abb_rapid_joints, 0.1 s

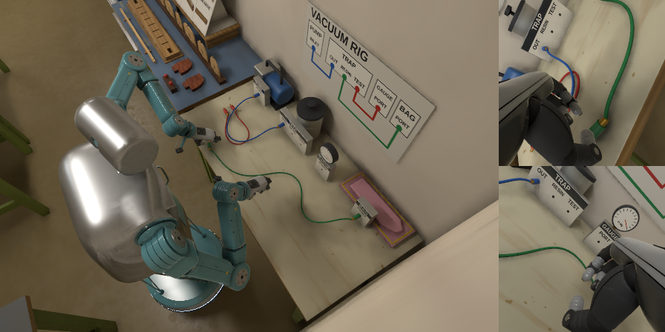R joints 30 20 -38 138 2 -107 42, 431 -127 94, 12 1 -99, 99 2 12, 14, tips 17 26 106, 17 68 108, 6 43 74. L joints 98 60 -125 143 18 -70 79, 383 220 29, 8 19 -98, -93 36 0, 14, tips 17 -26 106, 17 -68 108, 7 -43 74. Torso joints 275. Base. Camera 197 -573 1179, 21 45 -87, 86 -51 -6
T_ROB_R: MoveAbsJ [29.7,20.4,-37.6,138.3,1.6,-107.2,41.8], vmax, fine, tool0;
T_ROB_R: g_MoveTo 14.3;
T_ROB_R: Set_thumb [16.8,26.4,106.0];
T_ROB_R: Set_index [17.1,67.9,107.6];
T_ROB_R: Set_middle [6.5,43.4,74.0];
T_ROB_L: MoveAbsJ [97.5,59.8,-125.0,142.9,18.1,-70.0,78.5], vmax, fine, tool0;
T_ROB_L: g_MoveTo 14.2;
T_ROB_L: Set_thumb [17.0,-26.2,106.0];
T_ROB_L: Set_index [17.1,-67.6,107.8];
T_ROB_L: Set_middle [6.5,-43.3,73.9];
Set_torso [274.8];
Set_base [0.0,0.0,0.0];

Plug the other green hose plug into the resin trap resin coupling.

T_ROB_R: g_MoveTo 13.9;
T_ROB_R: Set_thumb [16.8,26.0,106.2];
T_ROB_R: Set_index [17.7,68.4,107.6];
T_ROB_R: Set_middle [6.5,43.3,73.4];
T_ROB_L: MoveAbsJ [97.0,59.9,-125.3,143.0,17.3,-70.0,78.5], vmax, fine, tool0;
T_ROB_L: g_MoveTo 14.5;
T_ROB_L: Set_index [17.4,-68.2,107.7];
T_ROB_L: Set_middle [6.5,-43.2,73.3];
Set_base [0.1,-0.1,0.0];
